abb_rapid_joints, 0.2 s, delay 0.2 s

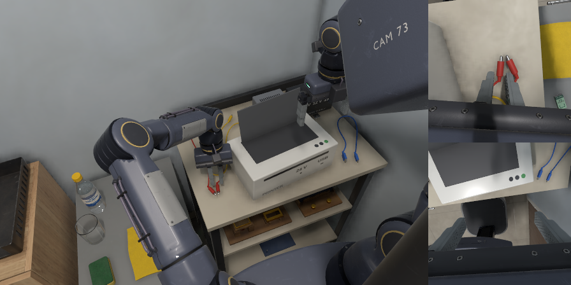R joints -7 10 11 98 -21 79 23, 402 -192 288, 0 0 -100, 0 -100 0, 110. L joints 5 61 30 82 -45 73 -145, 480 87 30, -26 4 -96, 16 99 0, 17. Torso joints 504. Base. Camera -79 183 825, 67 -12 -74, -27 -96 -9
T_ROB_R: MoveAbsJ [-6.8,9.8,10.5,98.1,-21.3,79.2,22.6], vmax, fine, tool0;
T_ROB_R: g_MoveTo 110.0;
T_ROB_L: MoveAbsJ [5.1,61.3,30.1,81.7,-45.2,72.9,-144.7], vmax, fine, tool0;
T_ROB_L: g_MoveTo 17.1;
Set_torso [504.2];
Set_base [0.0,0.0,0.0];

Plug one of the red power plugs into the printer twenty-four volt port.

T_ROB_L: MoveAbsJ [5.2,62.5,29.6,81.4,-45.8,71.9,-144.6], vmax, fine, tool0;
